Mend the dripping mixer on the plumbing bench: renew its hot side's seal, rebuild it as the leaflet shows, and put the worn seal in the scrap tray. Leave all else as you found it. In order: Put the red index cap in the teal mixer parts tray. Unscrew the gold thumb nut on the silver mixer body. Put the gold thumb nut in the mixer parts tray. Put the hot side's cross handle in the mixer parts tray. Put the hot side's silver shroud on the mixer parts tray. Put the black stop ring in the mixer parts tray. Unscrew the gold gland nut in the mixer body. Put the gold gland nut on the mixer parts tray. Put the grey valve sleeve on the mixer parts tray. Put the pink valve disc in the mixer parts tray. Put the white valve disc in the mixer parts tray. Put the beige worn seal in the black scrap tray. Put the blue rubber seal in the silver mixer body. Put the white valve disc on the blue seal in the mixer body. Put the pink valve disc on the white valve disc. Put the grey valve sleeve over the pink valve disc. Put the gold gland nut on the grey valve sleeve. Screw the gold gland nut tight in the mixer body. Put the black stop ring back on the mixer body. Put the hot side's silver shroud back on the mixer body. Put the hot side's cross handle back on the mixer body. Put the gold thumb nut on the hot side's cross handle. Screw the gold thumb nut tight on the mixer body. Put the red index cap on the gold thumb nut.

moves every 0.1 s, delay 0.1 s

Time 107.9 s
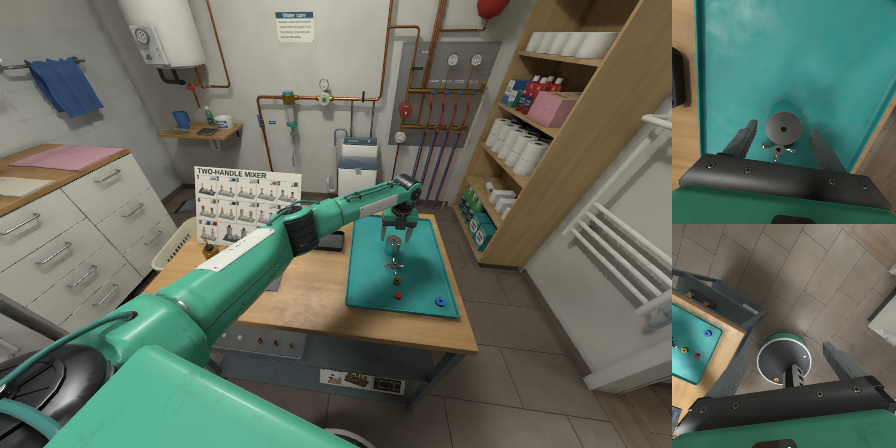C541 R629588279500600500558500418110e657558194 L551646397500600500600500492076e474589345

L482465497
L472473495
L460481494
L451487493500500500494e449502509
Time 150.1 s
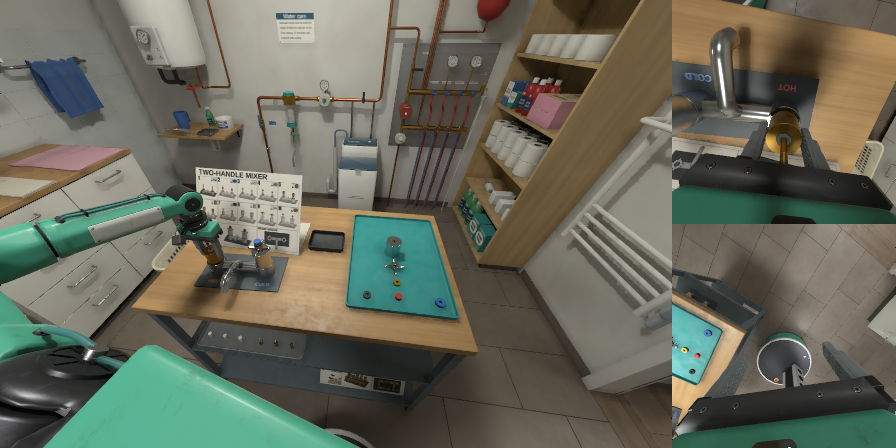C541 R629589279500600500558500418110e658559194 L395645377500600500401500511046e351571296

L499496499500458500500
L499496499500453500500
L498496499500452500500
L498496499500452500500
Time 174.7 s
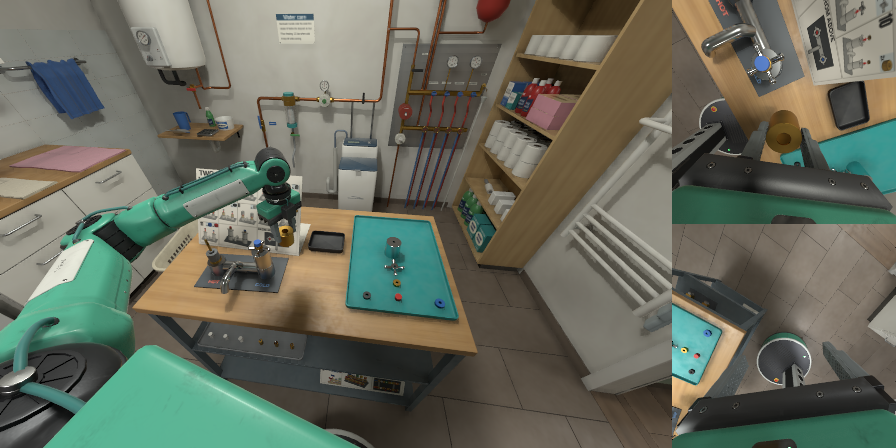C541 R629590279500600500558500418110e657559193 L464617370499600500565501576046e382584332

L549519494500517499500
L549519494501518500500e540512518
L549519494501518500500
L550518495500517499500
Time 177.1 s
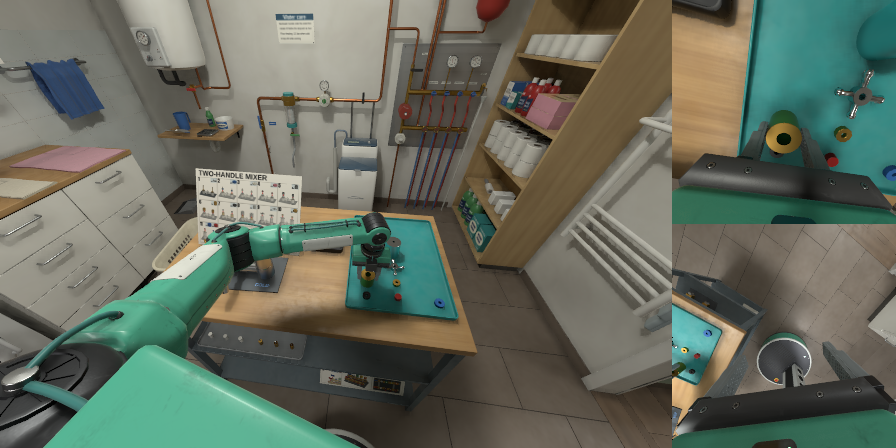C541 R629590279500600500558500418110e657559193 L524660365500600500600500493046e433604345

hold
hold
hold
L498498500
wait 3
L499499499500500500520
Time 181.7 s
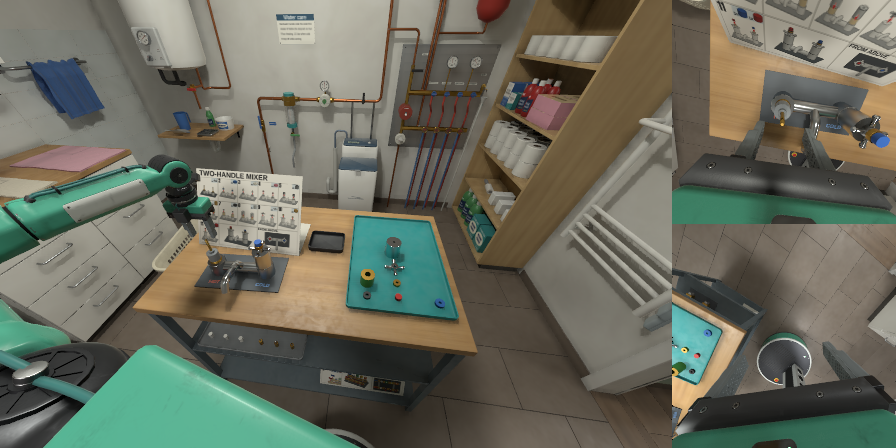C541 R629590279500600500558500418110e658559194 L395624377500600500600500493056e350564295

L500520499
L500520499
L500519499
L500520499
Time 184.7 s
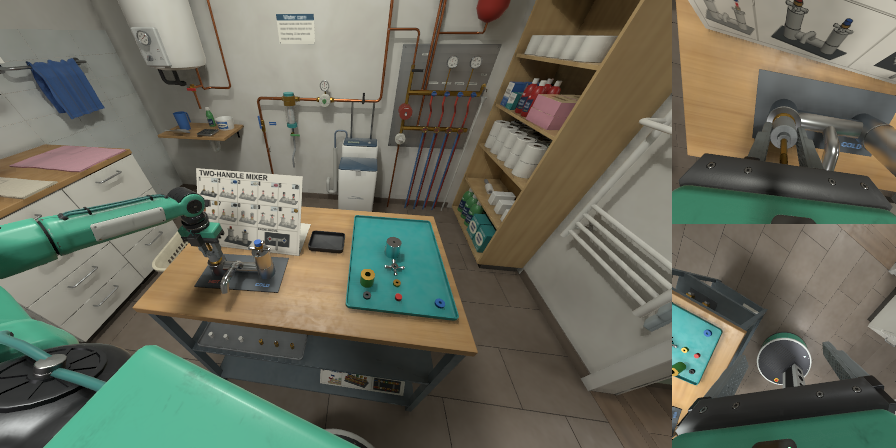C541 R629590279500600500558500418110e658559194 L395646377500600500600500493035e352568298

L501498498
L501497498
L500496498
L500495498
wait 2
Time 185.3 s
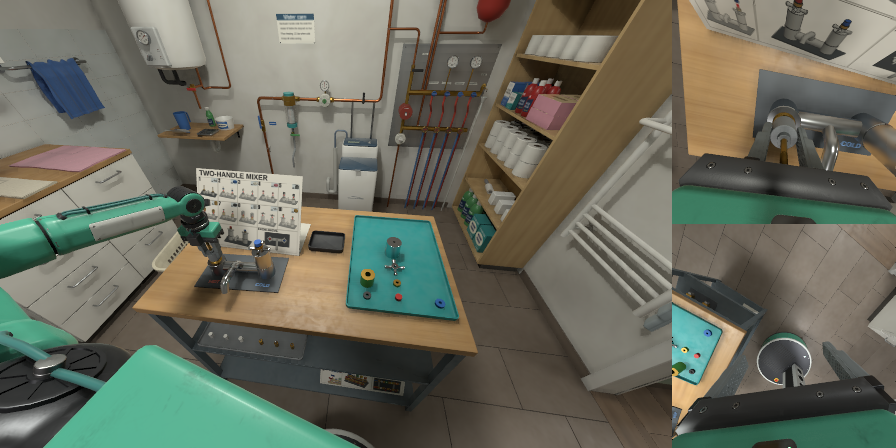C541 R629590279500600500558500418110e658559193 L395646377500600500600500493035e352568297

hold
L501495498
L501492498
L501490498
L501490498
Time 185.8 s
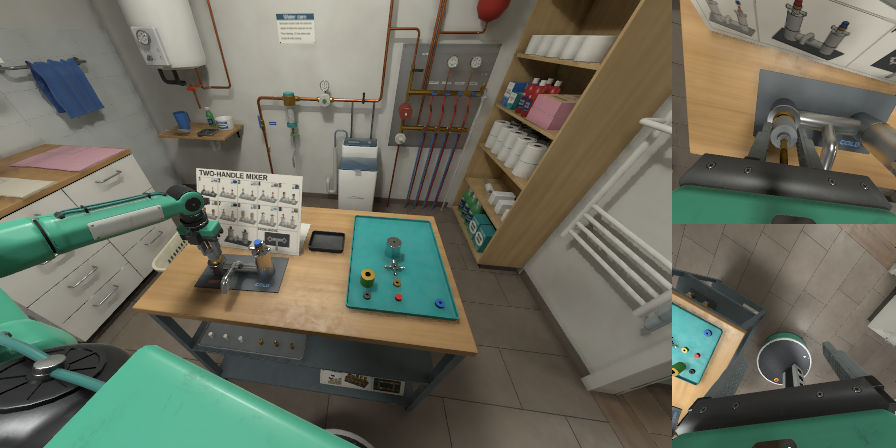C541 R629590279500600500558500418110e658559193 L395644377500600500600500493035e352567297

L501489498
L501489498
L501489498
L500490498
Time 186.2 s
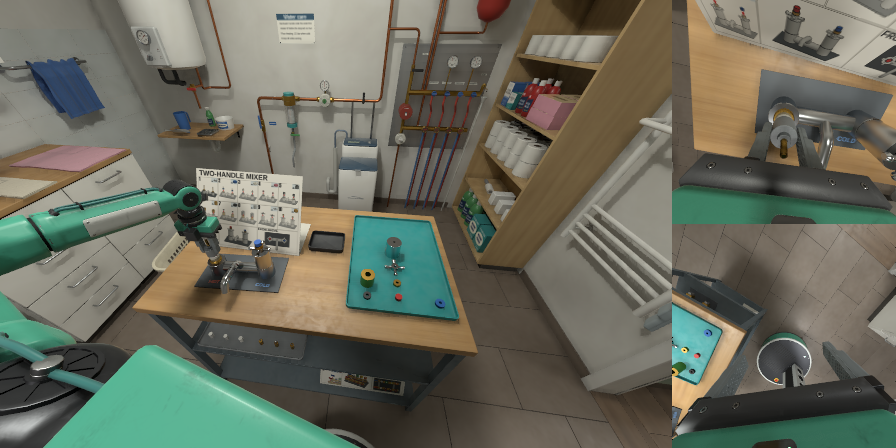C541 R629590279500600500558500418110e658559193 L395640377500600500600500493035e351567296

L500489498
L501489499
L501490499
L500492499
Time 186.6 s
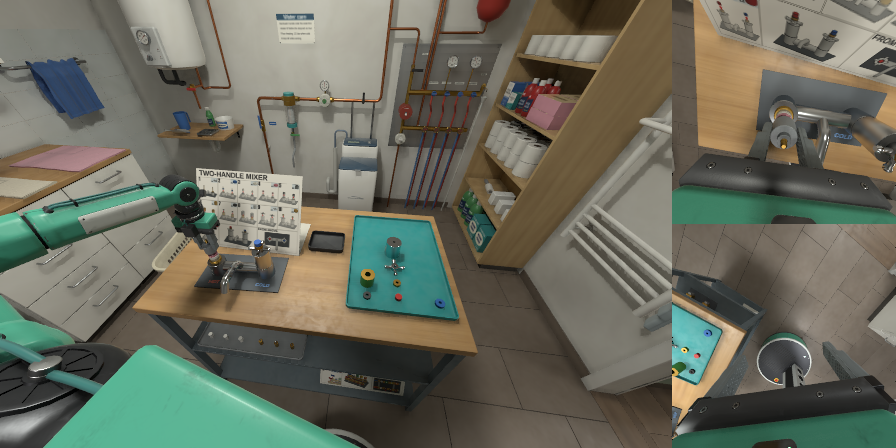C541 R629590279500600500558500418110e658559193 L395636377500600500600500493035e351566296

L500494498
hold
hold
L500495499
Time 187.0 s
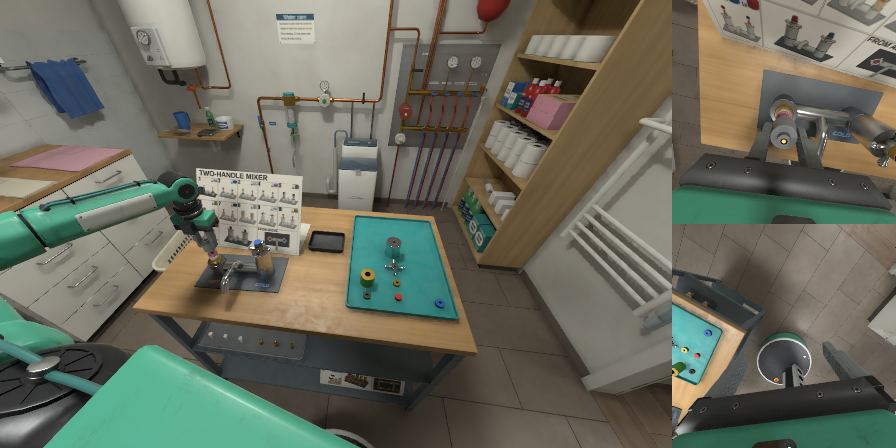C541 R629590279500600500558500418110e658559193 L395634377500600500600500493035e351566296

L501491499
L500486498
L500484499
L500482499
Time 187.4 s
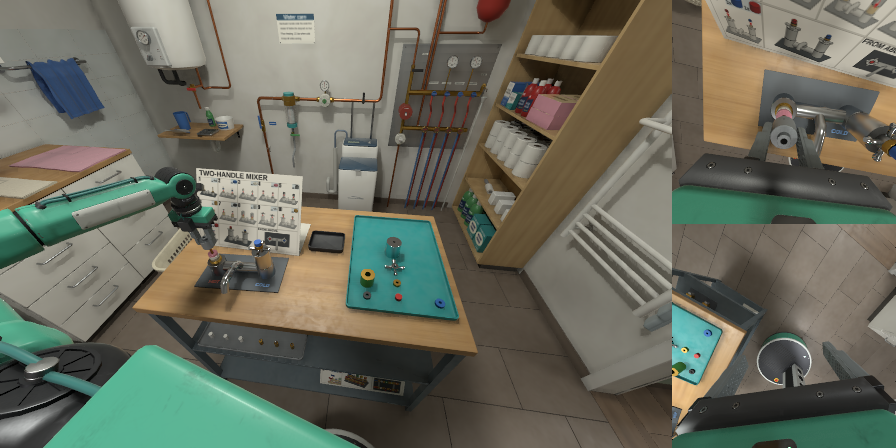C541 R629590279500600500558500418110e658559193 L395630377500600500600500493035e351565296

L500483499
L500483499
L500482499
L502480499
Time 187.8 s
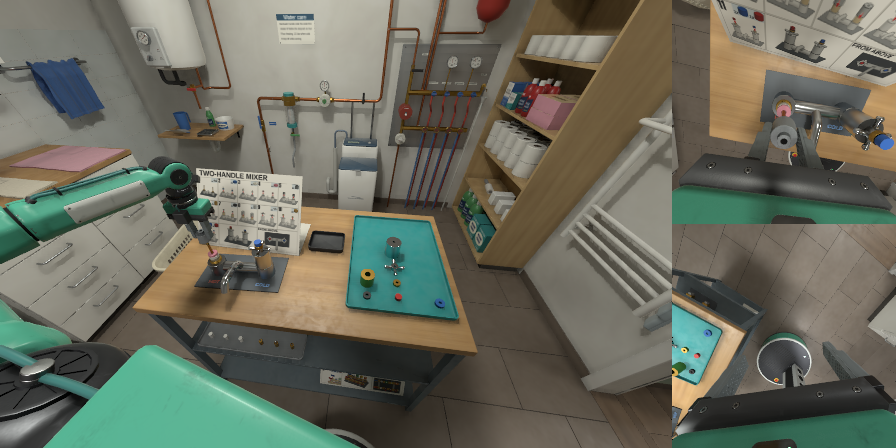C541 R629590279500600500558500418110e658559194 L395623377500600500600500493035e350564295

L506479499
L514483499
L524490499
L535496500e510507519
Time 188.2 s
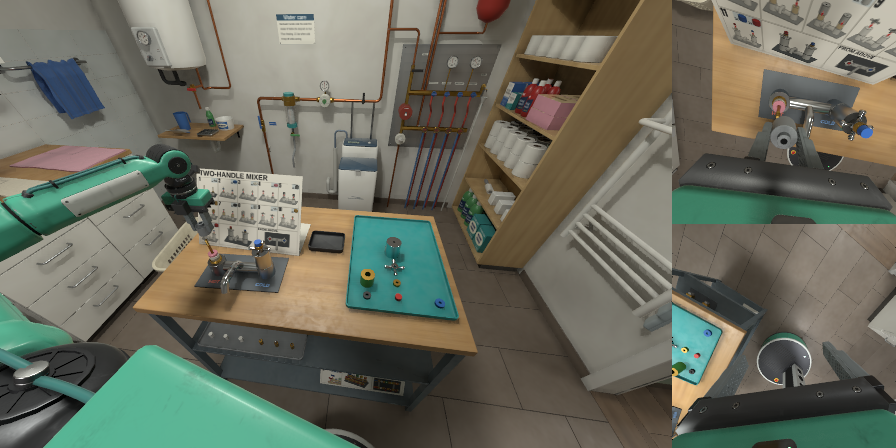C541 R629590279500600500558500418110e658559194 L399616377500600500600500493035e351565297

L544499500
L551500499
L554499499e521514532
L555498500
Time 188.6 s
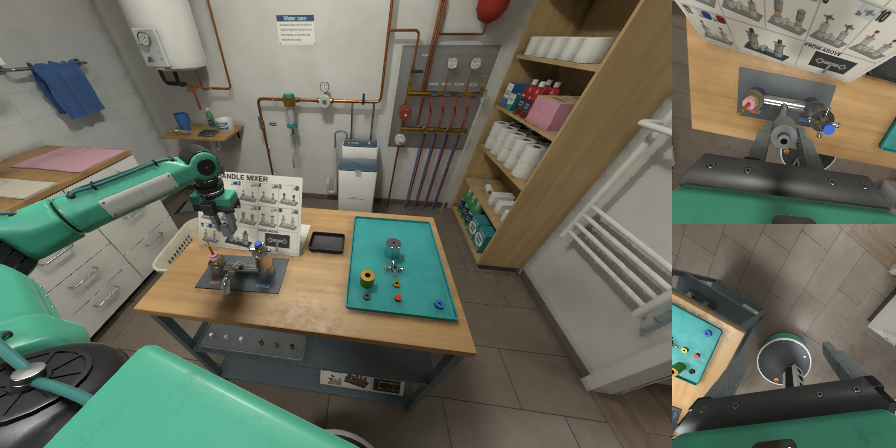C541 R629591279500600500558500418110e658559193 L418617377500600500600500493035e356571306

L555498500
L555501499
L554503498e531512533
L554506498
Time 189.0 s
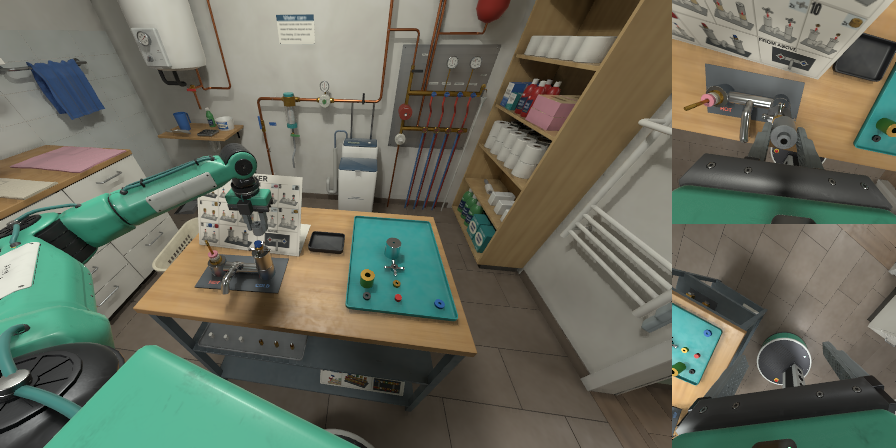C541 R629590279500600500558500418110e657559193 L442617378500600500600500493035e367576320

L554508499
L554511500
L553514500
L552517500
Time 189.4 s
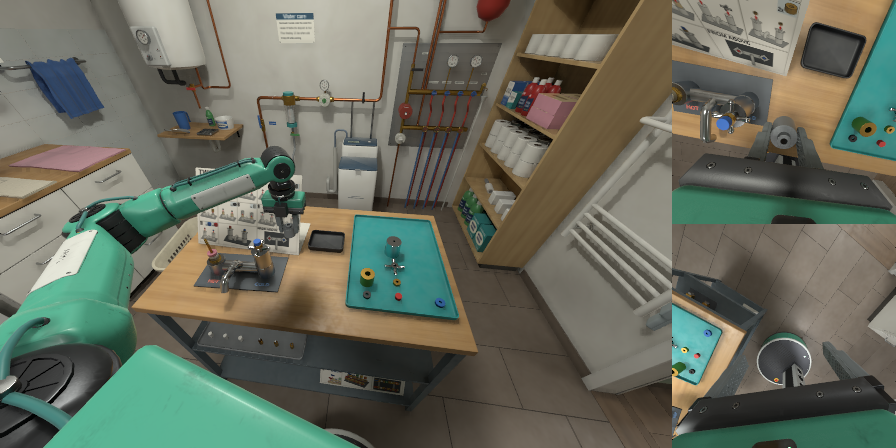C541 R629589279500600500558500418110e657559194 L465620378499600500600500493035e382580333

L551519499
L550520499
L550520499e543511516
L550519499
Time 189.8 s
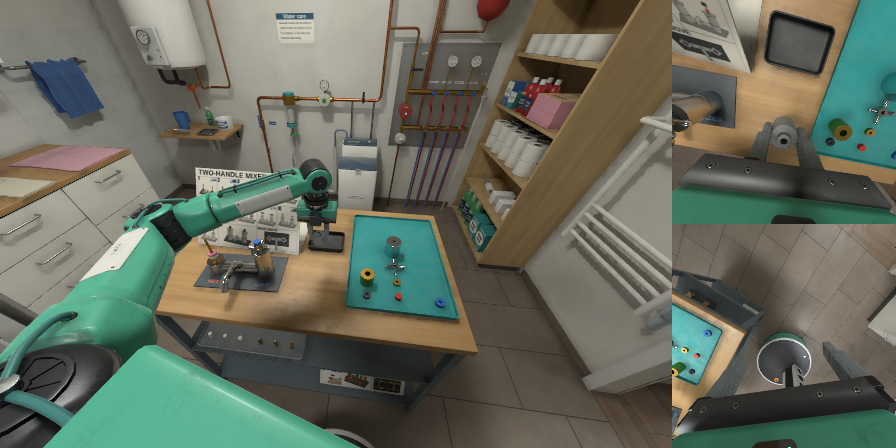C541 R629589279500600500558500418110e657559193 L487628378500600500600500493035e400586342

L550519500
L550520499
L549520499
L545522500
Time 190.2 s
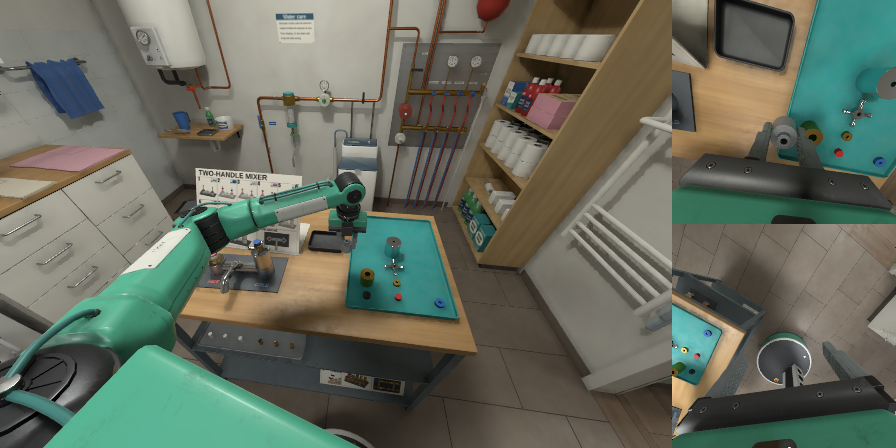C541 R629590279500600500558500418110e657559193 L509637378499600500600501493035e419592347

L540525500
L528530500e529511498
L515533499
L505530500
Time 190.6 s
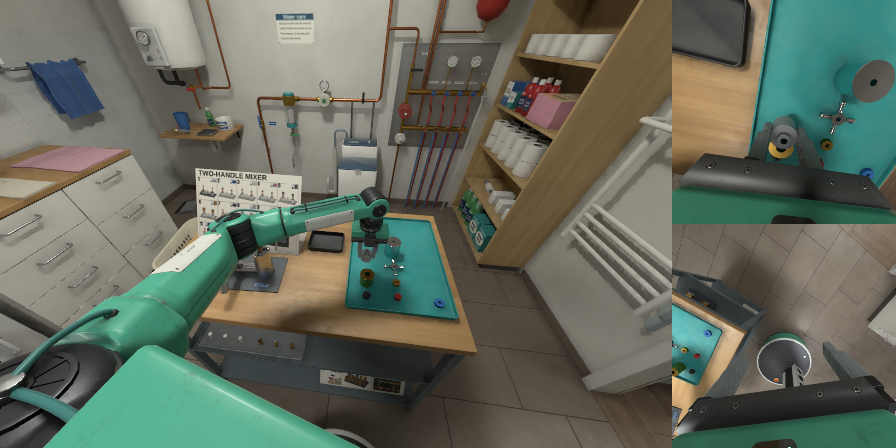C541 R629590279500600500558500418110e657559193 L524650378499600500600501493035e436597348

L500525499
L499516500
L498510499
L498505499
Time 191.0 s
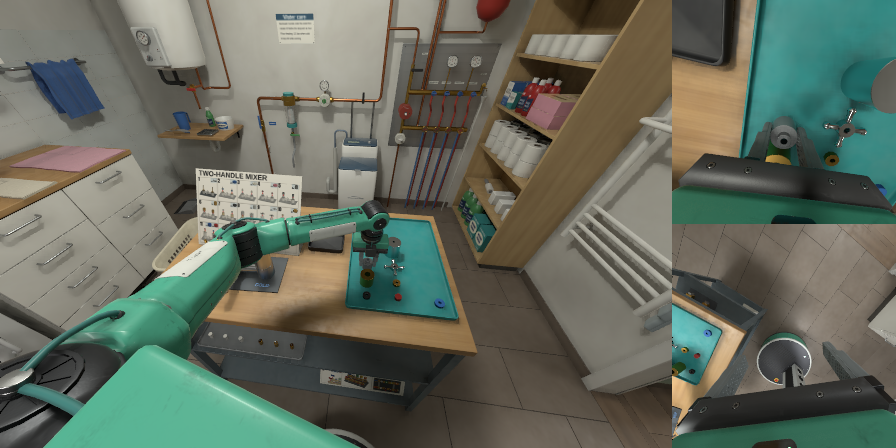C541 R629590279500600500558500418110e657559193 L526660378500600500600500493035e438602346

L498503500
L498503500
L499503500
L499503500
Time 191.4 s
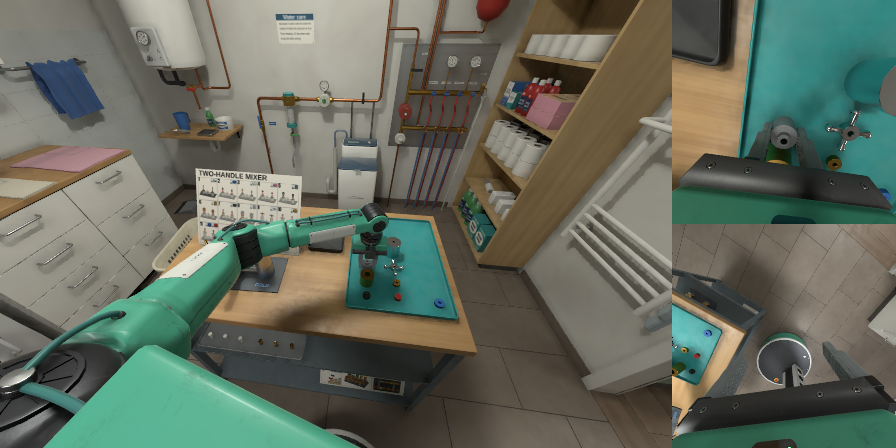C541 R629590279500600500558500418110e657559193 L525662378500600500600500493035e438603346

L499502499
hold
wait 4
L498499500
hold
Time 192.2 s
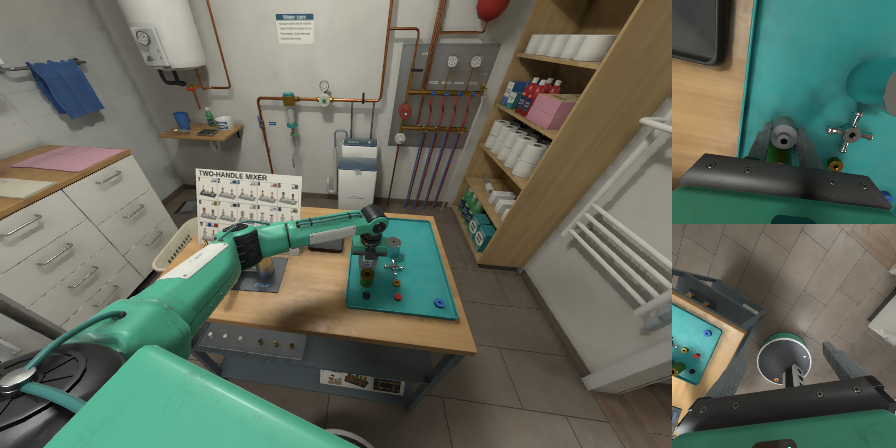C541 R629590279500600500558500418110e657559193 L525663378500600500600500493035e438603346

hold
hold
L498500499500500500521
hold
L499499500
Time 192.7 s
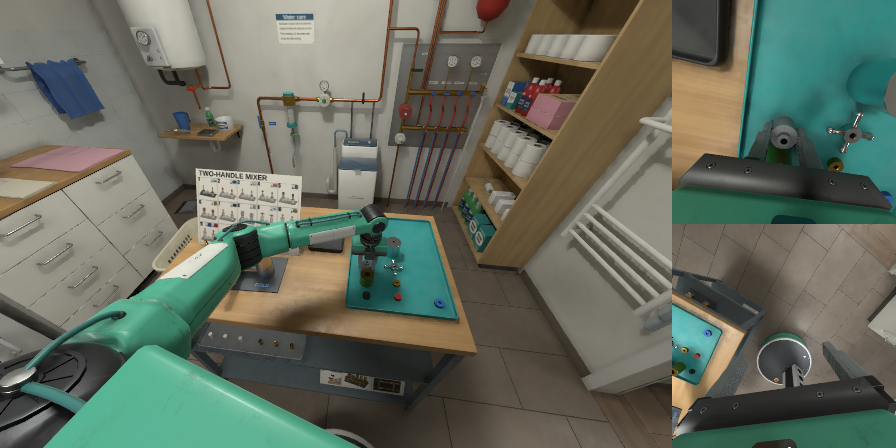C541 R629590279500600500558500418110e657559193 L525663378500600500600500493039e438603346

hold
hold
hold
L499495499
L499489499
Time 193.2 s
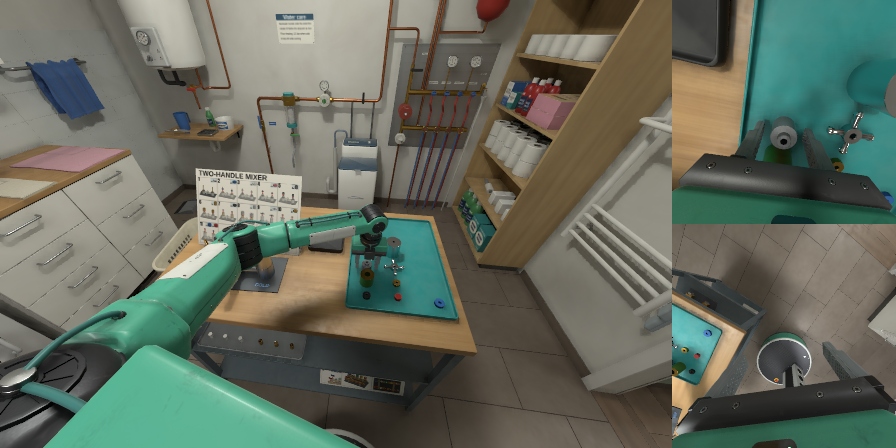C541 R629590279500600500558500418110e657559193 L525663379500600500600500493056e438603346

L498481499
L498473500
L496465500e497483506
L492461499
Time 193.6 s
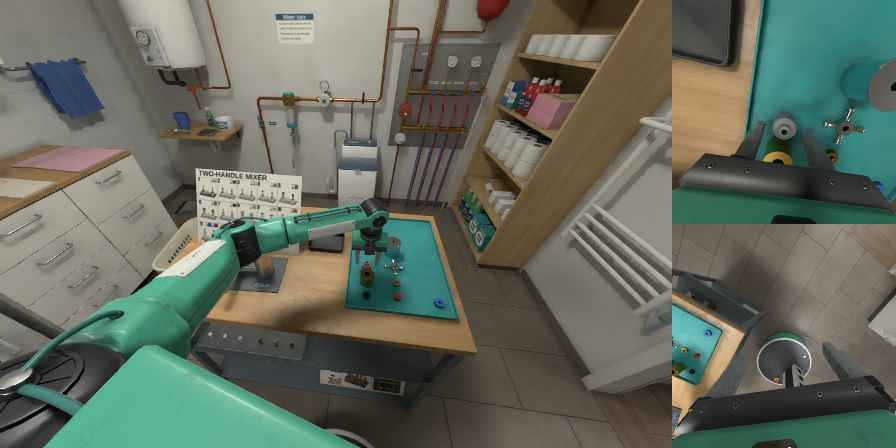C541 R629590279500600500558500418110e657559193 L525655379500600500600500493056e437600347

L482463499
L472469498
L460475499
L451480499500501500494
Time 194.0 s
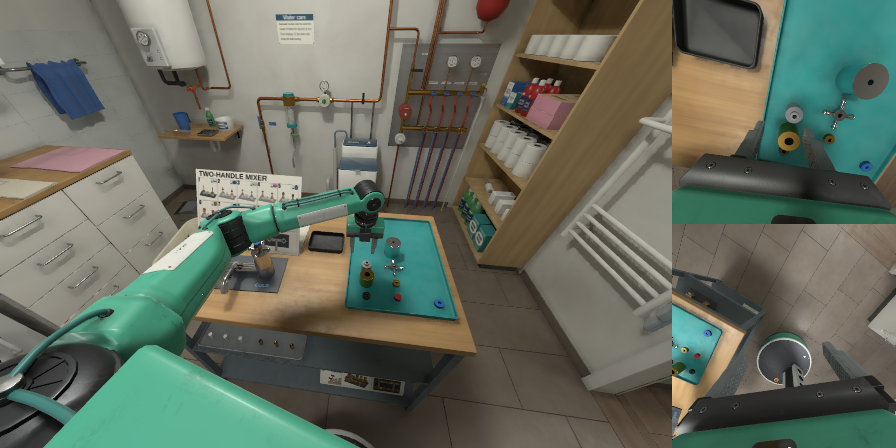C541 R629590279500600500558500418110e657559193 L518641378500600500600500493056e430594348

L447483499e453490493
L446484498
L447484499
L448485499
